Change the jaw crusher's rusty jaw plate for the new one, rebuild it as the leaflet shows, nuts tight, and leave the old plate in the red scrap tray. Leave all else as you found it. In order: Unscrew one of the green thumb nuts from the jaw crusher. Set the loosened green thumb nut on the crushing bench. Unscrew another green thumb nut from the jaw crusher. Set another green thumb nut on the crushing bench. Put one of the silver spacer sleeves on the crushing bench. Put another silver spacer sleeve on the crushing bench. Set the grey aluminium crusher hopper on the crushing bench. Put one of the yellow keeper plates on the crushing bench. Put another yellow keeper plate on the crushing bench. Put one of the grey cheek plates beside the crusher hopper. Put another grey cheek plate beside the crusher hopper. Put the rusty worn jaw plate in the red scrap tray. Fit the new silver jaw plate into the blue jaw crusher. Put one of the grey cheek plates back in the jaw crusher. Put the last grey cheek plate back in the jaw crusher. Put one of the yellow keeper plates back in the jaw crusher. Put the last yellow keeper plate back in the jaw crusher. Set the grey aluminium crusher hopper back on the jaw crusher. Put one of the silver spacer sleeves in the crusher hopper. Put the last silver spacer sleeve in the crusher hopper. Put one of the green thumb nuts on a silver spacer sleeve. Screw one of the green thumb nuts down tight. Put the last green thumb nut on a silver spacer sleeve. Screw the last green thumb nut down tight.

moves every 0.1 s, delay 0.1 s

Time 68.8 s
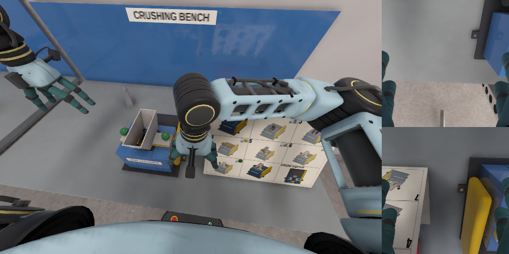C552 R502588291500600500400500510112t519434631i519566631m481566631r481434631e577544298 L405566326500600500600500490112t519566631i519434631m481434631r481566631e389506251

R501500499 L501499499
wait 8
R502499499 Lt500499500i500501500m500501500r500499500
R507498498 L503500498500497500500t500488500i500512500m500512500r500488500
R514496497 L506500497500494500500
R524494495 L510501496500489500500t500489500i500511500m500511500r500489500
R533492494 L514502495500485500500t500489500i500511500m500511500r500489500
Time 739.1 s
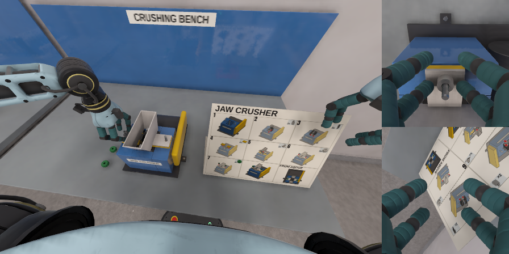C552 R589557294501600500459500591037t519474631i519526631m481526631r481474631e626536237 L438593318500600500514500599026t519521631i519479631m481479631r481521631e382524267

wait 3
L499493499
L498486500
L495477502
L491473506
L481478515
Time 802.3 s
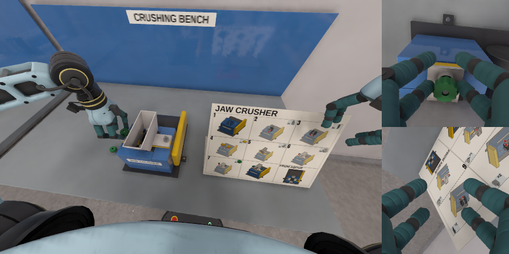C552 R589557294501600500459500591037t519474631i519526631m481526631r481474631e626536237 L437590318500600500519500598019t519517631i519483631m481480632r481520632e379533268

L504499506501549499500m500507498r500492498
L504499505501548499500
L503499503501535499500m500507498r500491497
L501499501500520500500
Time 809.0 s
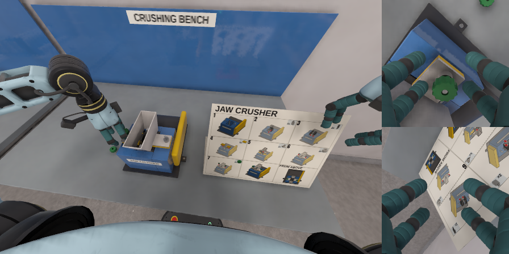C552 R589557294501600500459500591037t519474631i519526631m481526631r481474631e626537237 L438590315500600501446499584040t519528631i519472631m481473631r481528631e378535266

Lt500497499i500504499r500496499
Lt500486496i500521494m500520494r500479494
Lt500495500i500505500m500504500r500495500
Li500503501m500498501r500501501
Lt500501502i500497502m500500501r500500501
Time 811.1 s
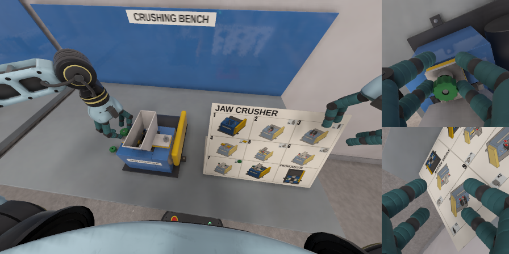C552 R589557294501600500459500591037t519474631i519526631m481526631r481474631e626536237 L438590320501600500563500578019t519518631i519482631m481481632r481520632e380532270

L501499501501520500500m500508497r500491497
hold
Lm500508497r500490496
Lr500489496
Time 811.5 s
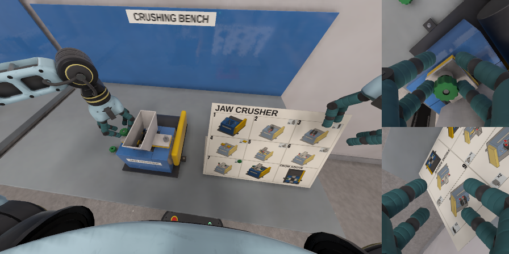C552 R589557294501600500459500591037t519474631i519526631m481526631r481474631e626536237 L438590321501600500576499565019t519518631i519482631m481481631r481521632e380532270

Lm500509497
L498499498500493500500t500510500i500489500m500497498r500499497
L497499497500478500500m500496498r500501497
L496499495500464500500i500491500m500494498r500502497
L496500493500455500500m500494500r500502499
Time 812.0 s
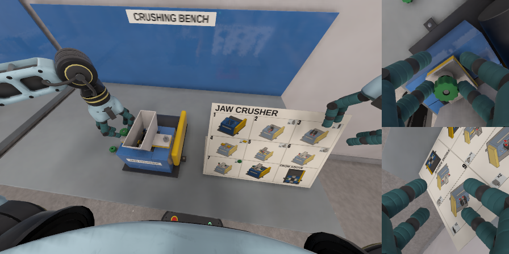C552 R589557294501600500459500591037t519474631i519526631m481526631r481474631e626536237 L438590320501600501566499575036t519526631i519474631m481479630r481522630e380532269

L496500492500452500500m500494501r500503500e496505495
L497500492500451500500t500501500r500503501
L498500491500451500500r500504501
L500500491500451500500r500503501
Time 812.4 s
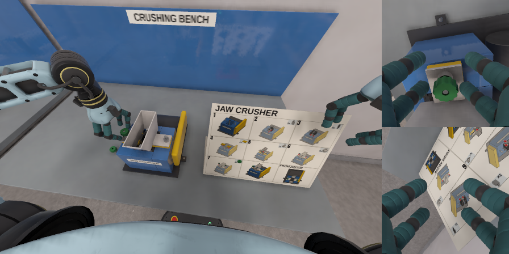C552 R589557294501600500459500591037t519474631i519526631m481526631r481474631e626536237 L437590318500600501517499599040t519528631i519472631m481473630r481525630e379534267

L501499491500451500500r500502501
L502499491499451500500
L502499493499458500500e499502499
L501499495500472500500
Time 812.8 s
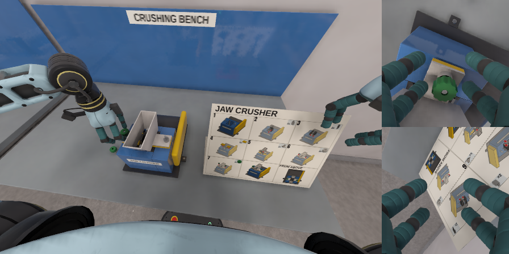C552 R589557294501600500459500591037t519474631i519526631m481526631r481474631e626537237 L437590315500600501461499592040t519528631i519472631m481472631r481528631e378535266

hold
L500500499
L500500499
hold
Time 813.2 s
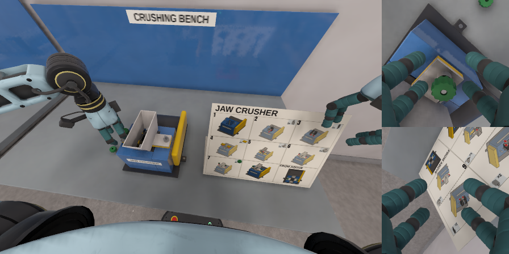C552 R589557294501600500459500591037t519474631i519526631m481526631r481474631e626536237 L437590315500600501445499584040t519528631i519472631m481472631r481528631e378535266

Lt500496500i500504500m500504500r500496500
Lt500495500
Lt500487497i500520495m500519495r500480495
Lt500495500i500505500m500504500r500496500
Lt500497501i500503501m500498501r500497501
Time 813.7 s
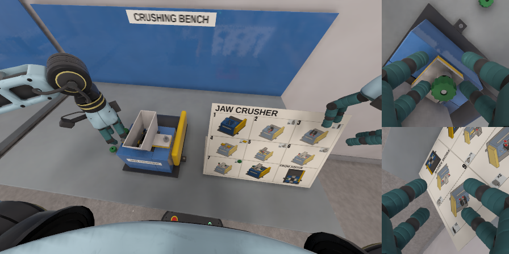C552 R589557294501600500459500591037t519474631i519526631m481526631r481474631e626536237 L437590315500600501446499584022t519520630i519482629m481479630r481519630e378535266

Lt500497499i500505499m500508498r500493498
Lt500483493i500525488m500528488r500473488
Lt500473485i500539474m500543474r500459473
Lt500479488i500532478
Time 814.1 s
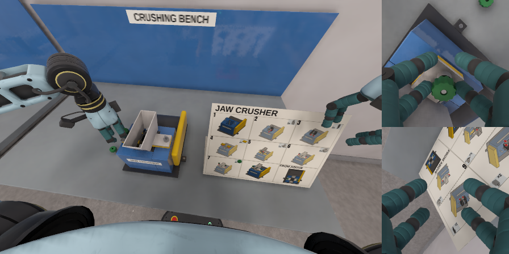C552 R589557294501600500459500591037t519474631i519526631m481526631r481474631e626536237 L437590315500600501446499584000t519509627i519495625m481479630r481517630e378535266

Lt500489494i500517489m500536479r500466479
L500499499500502500500t500494497i500510494m500530485r500472485
L499499501500515500500t500497499i500506497m500525489r500476489
L497500504500530500500t500499500i500504499m500522491r500479491
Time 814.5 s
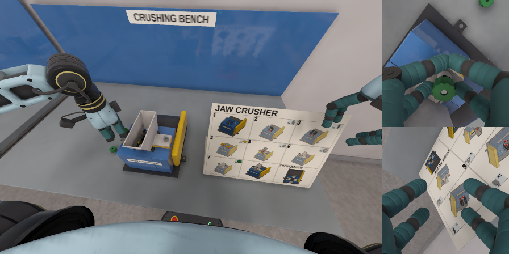C552 R589557294501600500459500591037t519474631i519526631m481526631r481474631e626536237 L437590315500600501447499585000t519508626i519498624m481480630r481517630e378535266

L497500505500542500500t500499500i500502500m500521492r500481492
L498500506500547500500t500499500i500501500m500519493r500482493
L499500507500549500500t500508504i500485506m500503501r500500501
L500500507500549500500t500508504i500486506m500504501
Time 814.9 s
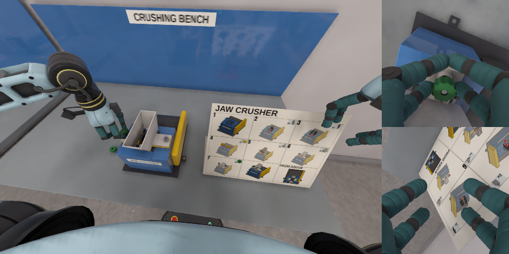C552 R589557294501600500459500591037t519474631i519526631m481526631r481474631e626536237 L437590317500600500490500600000t519510627i519496625m481480630r481518630e379534267

L501500506500549500500m500505501r500499501
L502501506500549500500m500506500e503499507
L503502506500549500500r500496500
L503502506501548500500m500506499r500495499
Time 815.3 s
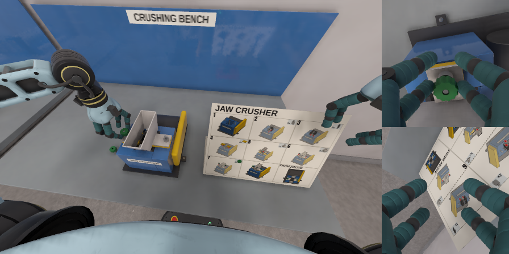C552 R589557294501600500459500591037t519474631i519526631m481526631r481474631e626536238 L437590319500600500546500589018t519517631i519483631m481480632r481521632e380533269

L503501504501535500500r500494499
L502500501501520499500m500506498r500493498
L500500500
L499501499500502500500m500507498r500492498
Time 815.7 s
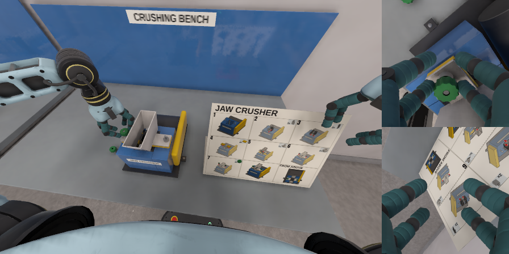C552 R589557294501600500459500591037t519474631i519526631m481526631r481474631e626536237 L438590321501600500575499566019t519517631i519483631m481481632r481521632e380532270

Lm500507498r500491498
L500500499r500491497
Lr500490497
Lm500508497
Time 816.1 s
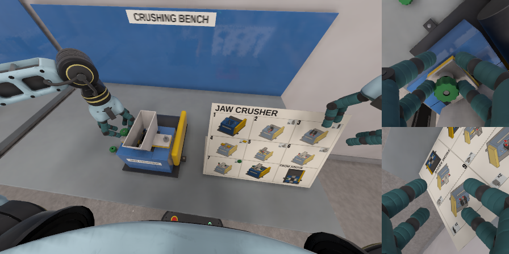C552 R589557294501600500459500591037t519474631i519526631m481526631r481474631e626536237 L438590321500600500576500565019t519517631i519483631m481481632r481521632e381532270

L498500498500493500500t500511500i500489500m500497498r500500498
L497500496500478500500m500495498r500502497
L496499494500464500500m500494498r500503497
L496499492500455500500m500494500r500503498
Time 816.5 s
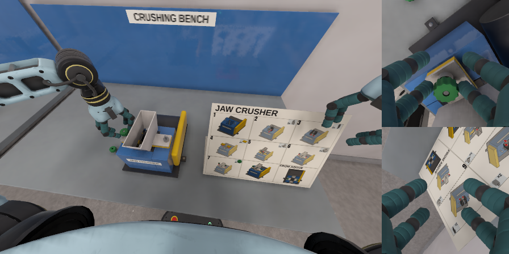C552 R589557294501600500459500591037t519474631i519526631m481526631r481474631e626536237 L437590320501600500561500579038t519527631i519474631m481477630r481523630e380532269

L497500491500452500500m500495501r500504501e496506494
L498500491500451500500r500504502
L498500491500451500500
L499499491500451500500r500502501
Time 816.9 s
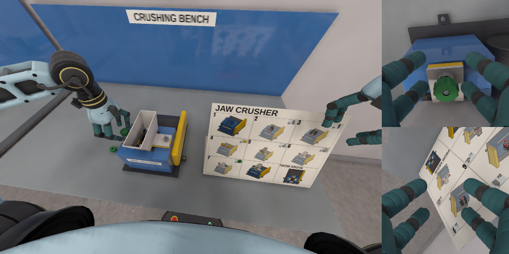C552 R589557294501600500459500591037t519474631i519526631m481526631r481474631e626536237 L437590317501600500510499600040t519528631i519472631m481473631r481527631e379534267

L500499491500451500500
L501499491500451500500
L502499492500458500500
L501500495500473500500
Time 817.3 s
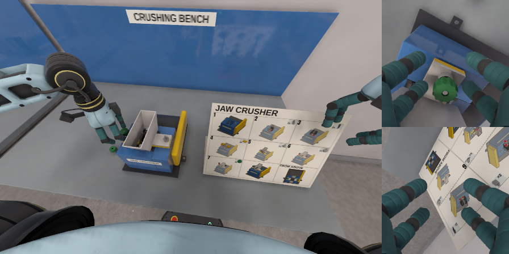C552 R589557294501600500459500591037t519474631i519526631m481526631r481474631e626536237 L437590315500600501456499590040t519528631i519472631m481472631r481528631e378535265

L501500497500487500500
hold
hold
hold
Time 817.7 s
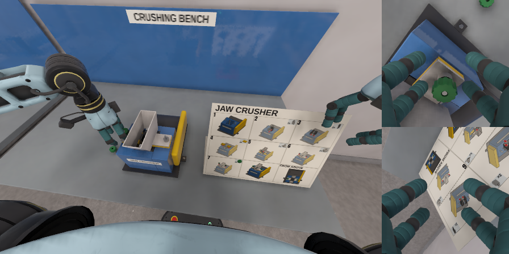C552 R589557294501600500459500591037t519474631i519526631m481526631r481474631e626536237 L437590314500600501446499584040t519528631i519472631m481472631r481528631e378534265

Lt500496500i500505500m500505500r500495500
Lt500495499i500504499m500504499r500496499
Lt500487497i500520494m500520494r500480494
Lt500496500i500505500m500505500r500495500
Lt500498501i500503501m500498501r500497501
Lt500499502i500498502r500504501
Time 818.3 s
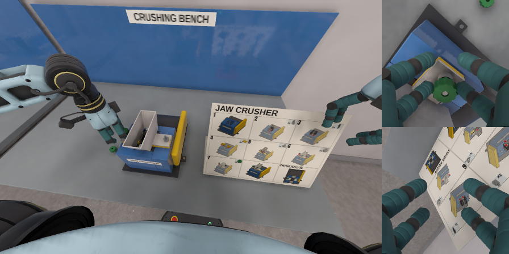C552 R589557294501600500459500591037t519474631i519526631m481526631r481474631e626536238 L437590314500600501446499584022t519520630i519482630m481478631r481521631e378534265

Lt500490497i500515495m500517494r500484494
Lt500478490i500533482m500536482r500466482
Lt500472483i500541470m500545470r500456470
Lt500483491i500525483m500540477r500461477
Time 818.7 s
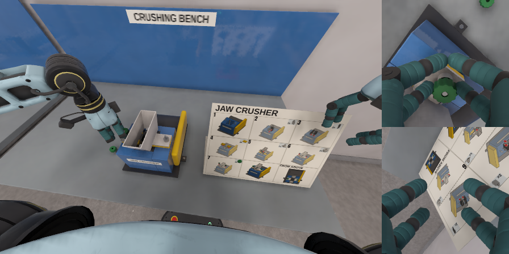C552 R589557294501600500459500591037t519474631i519526631m481526631r481474631e626536238 L437590314500600501446499584000t519508626i519498624m481481630r481518630e378535265

L500499500500501500500t500510505i500484507m500502501r500500501
L500499502500514500500r500500502e500501503
L500499504500530500500m500503501
L499500506500542500500
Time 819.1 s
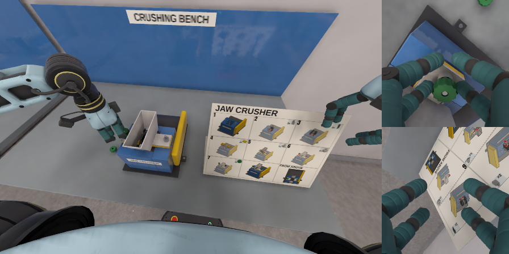C552 R589557295501600500459500591037t519474631i519526631m481526631r481474631e626537237 L437590315500600501458499591015t519517631i519486630m481479632r481521632e378535266

L499500507500547500500m500505500r500496500
L500500508500549500500r500495499
L501501508500549500500m500506499r500494499e504498507
L502501508500549500500r500494498
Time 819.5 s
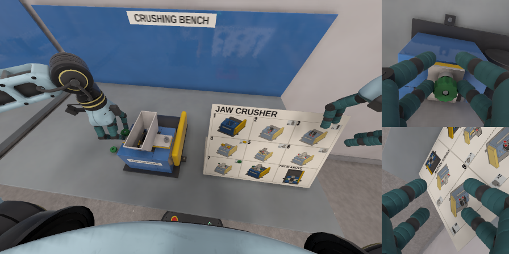C552 R589558295501600500459500591037t519474631i519526631m481526631r481474631e627537237 L437591318500600500512500599019t519518631i519483631m481480632r481521633e379534268

L504500507501549500500m500506498r500493498
L505500506501550500500m500507498r500493498
L505500505501548500500r500492497
L504500503500536500500m500508497
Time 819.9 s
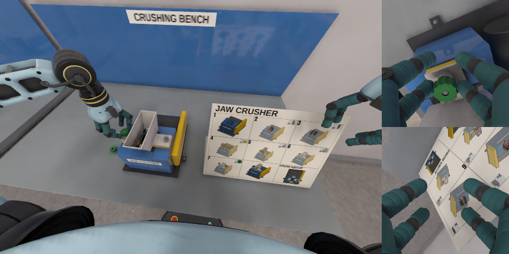C552 R589557294501600500459501591037t519474631i519526631m481526631r481474631e626536237 L438590320501600500563499578019t519518631i519483631m481480632r481521632e380532270

Lr500491497
Lm500508497
Lm500509497r500490497
hold
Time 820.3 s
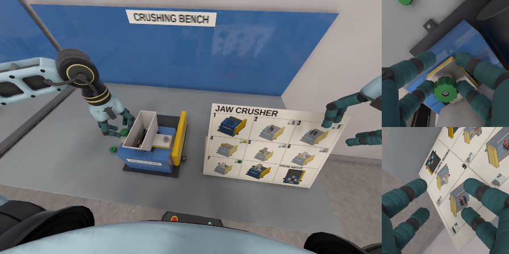C552 R589557294501600500459501591037t519474631i519526631m481526631r481474631e626536237 L438590321501600500576500565019t519518631i519483631m481481632r481521632e381532270

Lm500509497r500489497
L500500497500493500500t500510500i500489500m500498497r500500497
L498500495500478500500m500496497r500501497
L497500493500463500500i500491500m500495498r500503497e496506496
L496500492500455500500m500496499r500503499
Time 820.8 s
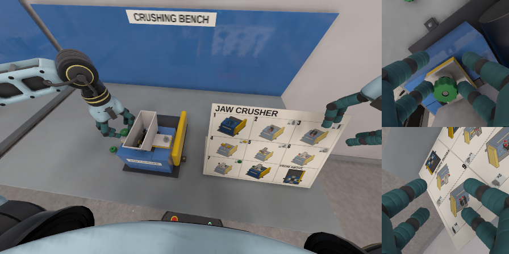C552 R589557294501600500459500591037t519474631i519526631m481526631r481474631e626536237 L438590320501600500561499579038t519527631i519473631m481477629r481522629e380532269

L496500491500452500500m500496501r500504501
L497500492500451500500m500496502r500505502
L498499492500451500500
L500499491500451500500
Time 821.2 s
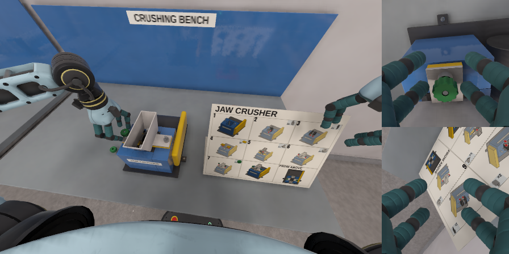C552 R589558294501600500459500591037t519474631i519526631m481526631r481474631e626537237 L437591318501600501510499600040t519528631i519472631m481472631r481527631e379535267

L501499491500451500500
L502500491500451500500
L502500492499458500500e500502499
L502500495499472500500
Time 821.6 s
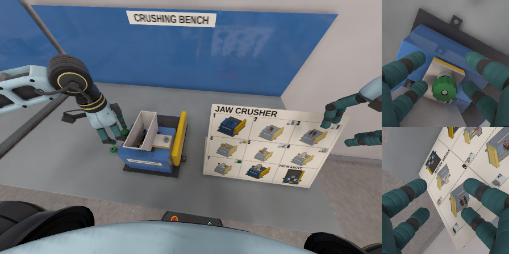C552 R589557294501600500459500591037t519474631i519526631m481526631r481474631e626537237 L437591315500600501456499590040t519528631i519472631m481472631r481528631e378535266

hold
hold
hold
hold
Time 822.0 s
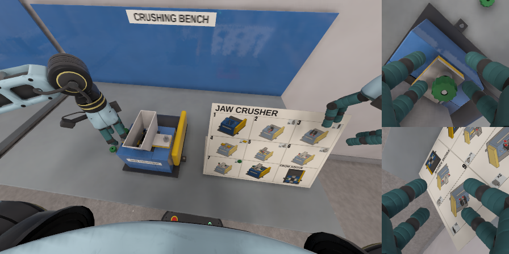C552 R589557294501600500459500591037t519474631i519526631m481526631r481474631e626536237 L438590315500600500445500584040t519528631i519472631m481472631r481528631e378535266

Lt500495500i500505500m500505500r500495500
Lt500497499i500504499m500504499r500496499
Lt500487496i500521494m500521494r500480494
Lt500495500i500505500m500505500r500495500
Li500503501m500498501r500498501
Lt500500502i500498502r500504501
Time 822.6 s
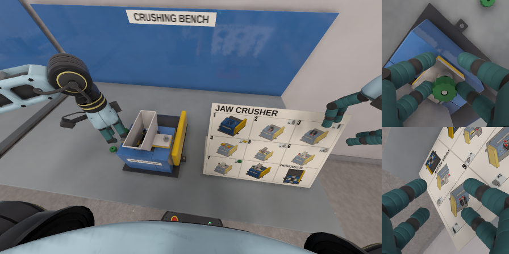C552 R589557294501600500459500591037t519474631i519526631m481526631r481474631e626536237 L438590315500600500446500584019t519518630i519484629m481479630r481521630e378535266

Lt500491497i500515495m500517494r500484494
Lt500479490i500533482m500536482r500466482
Lt500472484i500540471m500545471r500456471
Lt500483491i500525483m500540476r500461477
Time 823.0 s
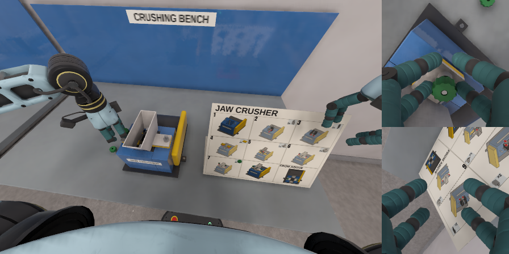C552 R589557294501600500459500591037t519474631i519526631m481526631r481474631e626536237 L438590315500600500446500584000t519508626i519498624m481480630r481519630e378535266

L499499499501502500500t500490495i500515491m500533482r500468483
L499499501501514500500t500509505i500484507m500502501r500499501
L498499503500530500500t500509505i500484507r500499502
L497499505500542500500m500503501
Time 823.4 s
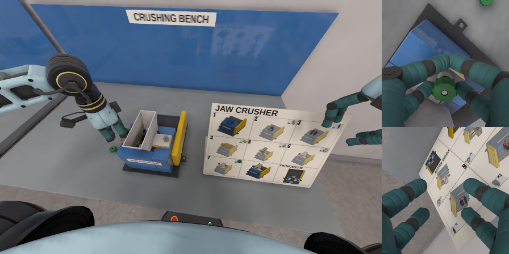C552 R589557294501600500459500591037t519474631i519526631m481526631r481474631e626536237 L437590315500600501453499588001t519511628i519494627m481480631r481520631e378534266

L498499507500547500500
L499499507500549500500m500505500r500496500
L500500507500549500500r500495499e502498506
L501500507501549500500m500506499
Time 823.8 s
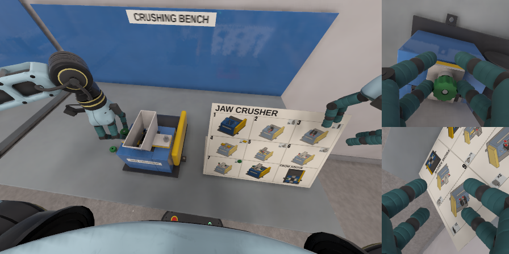C552 R589557294501600500459500591037t519474631i519526631m481526631r481474631e626536237 L437590317500600500505500600018t519517631i519483631m481480632r481520633e379533268

L502500508501549500500m500506498r500494498
L503500507501549500500m500507498
L504501506500548500500r500493498
L503500504500535500500m500508497
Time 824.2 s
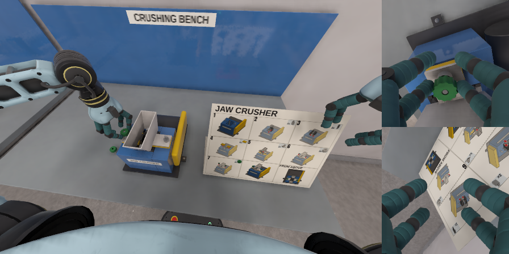C552 R589557294501600500459500591037t519474631i519526631m481526631r481474631e626536237 L438590320500600500558500582019t519517631i519483631m481480632r481520632e380532270

Lr500493497
Lm500508497r500492497
L500500500501502500500m500509497
Lm500509497
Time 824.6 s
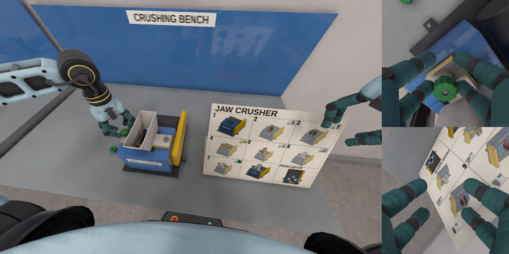C552 R589557294501600500459500591037t519474631i519526631m481526631r481474631e626536237 L438590321500600500575500566019t519517631i519483631m481480632r481520632e381531271

Lr500491497
L499500498500493500500t500511500i500489500m500499498r500502498
L497500496500478500500m500497497r500504497e497506497
L496499494500464500500m500496498r500505498
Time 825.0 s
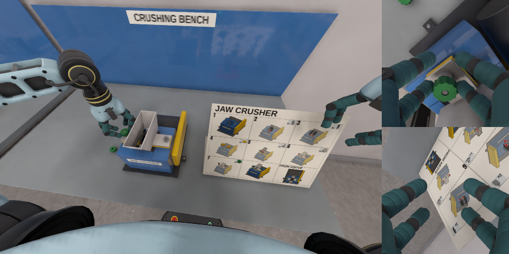C552 R589557294501600500459500591037t519474631i519526631m481526631r481474631e626536237 L438591321500600500573500569028t519522631i519478631m481479631r481521631e381532270

L495499492500455500500m500496499r500505500
L496498491500452500500m500495501r500505501
L497499491500451500500
L498500491500451500500m500497501r500503501
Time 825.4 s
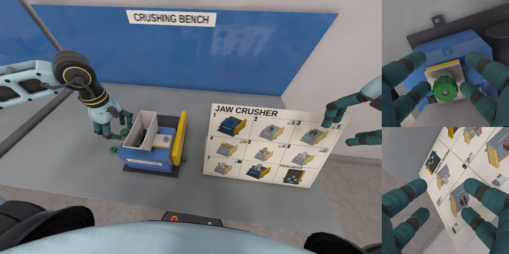C552 R589557294501600500459500591037t519474631i519526631m481526631r481474631e626536237 L437590319500600501530499595040t519528631i519472631m481474630r481526630e379534268

L500500491500451500500m500498501
L501500491500451500500
L502500491500451500500e499503498
L502500493500458500500
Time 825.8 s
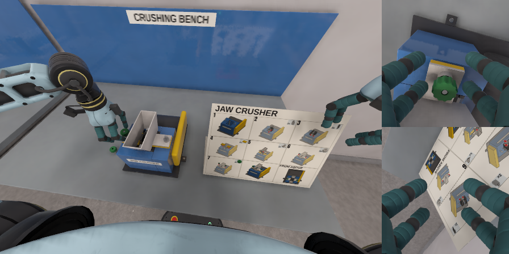C552 R589557294501600500459500591037t519474631i519526631m481526631r481474631e626536237 L437590316500600501474499597040t519528631i519472631m481472631r481528631e378534266

L502500495500473500500
L501500498500487500500
hold
hold
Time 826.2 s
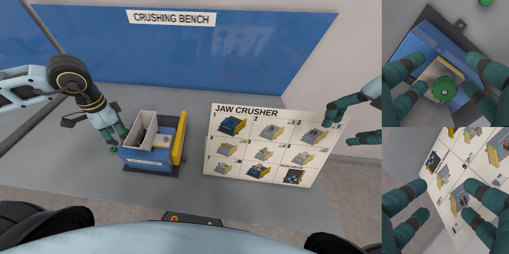C552 R589557294501600500459500591037t519474631i519526631m481526631r481474631e626536237 L438590315500600501446499584040t519528631i519472631m481472631r481528631e378534266

hold
Lt500495500i500505500m500505500r500496500
Lt500497499i500504499m500504499
Lt500486496i500521494m500521494r500480494
Lt500495500i500505500m500505500r500495500
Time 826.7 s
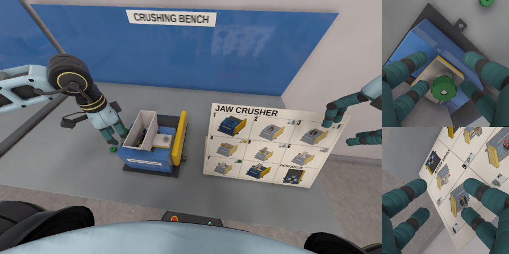C552 R589557294501600500459500591037t519474631i519526631m481526631r481474631e626536237 L438590315500600501446499584033t519525631i519475631m481475631r481525631e378534266

Lt500497501i500503501m500498501r500497501
Lt500501501i500497502m500500501r500501501
L499500499t500488496i500518493m500521492r500480493
Lt500476488i500535479m500539479r500464479
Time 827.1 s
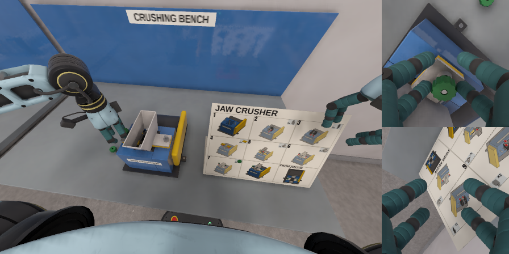C552 R589557294501600500459500591037t519474631i519526631m481526631r481474631e626536237 L438590315500600501446499584017t519517630i519485630m481478631r481519630e378534266

Lt500474485i500539473m500544471r500458472
Lt500487492i500521485m500539476r500463477
L499499499500502500500t500510505i500485507m500503501r500500501
L498499501500514500500
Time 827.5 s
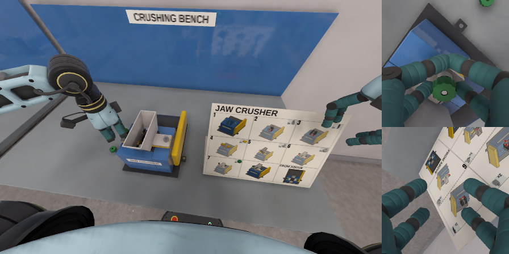C552 R589557294501600500459500591037t519474631i519526631m481526631r481474631e626536237 L438590315500600501446499584000t519509626i519497624m481480630r481518630e378534266

L497499503500530500500i500485507m500504501r500500502
L497500505500542500500t500504502m500506500r500498501
L497500507500547500500m500507499r500497500
L498500508500548500500r500496499
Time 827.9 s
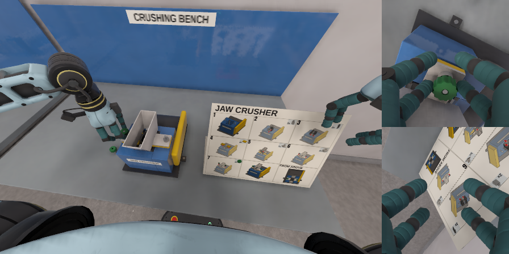C552 R589557294501600500459500591037t519474631i519526631m481526631r481474631e626536238 L437590317500600501484499599019t519517631i519483631m481479632r481521632e379534267

L499501508500549500500m500507498r500495499e502499506
L501501508500549500500m500508498
L502500507500549500500r500494499
L503500506501549500500m500509497r500494498
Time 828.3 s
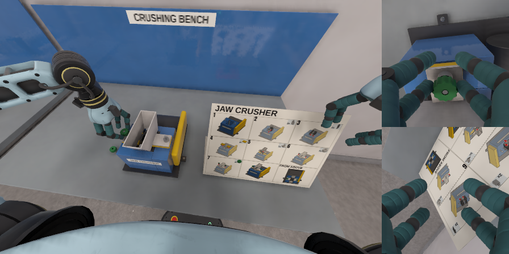C552 R589557295501600500459500591037t519474631i519526631m481526631r481474631e626536238 L437590319500600500539500592019t519518631i519483631m481480632r481520632e380533269

L503500505501548500500r500493498
L502500503501535500500m500510497
L501500501500520500500
L500500500m500510497r500491497
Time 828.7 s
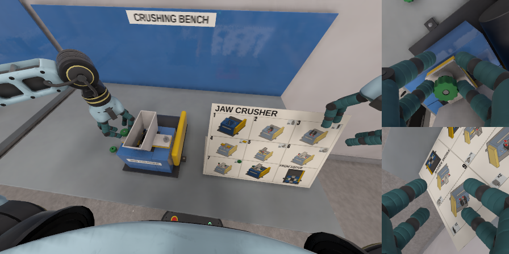C552 R589557294501600500459500591037t519474631i519526631m481526631r481474631e626536237 L438590321500600500574500567019t519518631i519483631m481481632r481521632e381532270

hold
Lr500490497
Lm500510496r500489496
L498500498500492500500t500511500i500489500m500499497r500500497
L497500497500478500500m500498497r500502497e497505497
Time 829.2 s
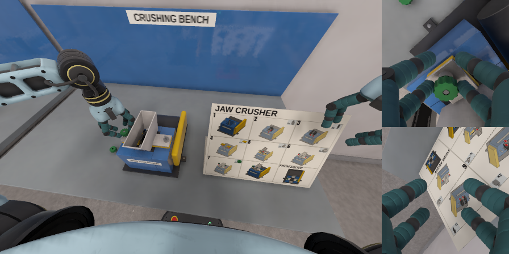C552 R589557294501600500459500591037t519474631i519526631m481526631r481474631e626536237 L438590321500600500576500565020t519518631i519482631m481481632r481521632e381532270

L496500495500464500500m500496498r500503498
L496499493500455500500t500503500m500496499r500503499
L497499492500452500500m500494501r500504501
L498500491500451500500m500495502r500504502
